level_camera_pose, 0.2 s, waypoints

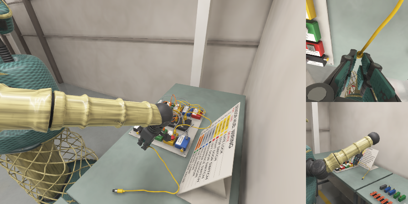R -67 517 472, -35 90 26, -59 0 -81, 14. Base. Camera 1510, -3 52 85, 100 5 0
R483629368465590526441500419014 B500500500

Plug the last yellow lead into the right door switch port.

R484627381482598513443501418000
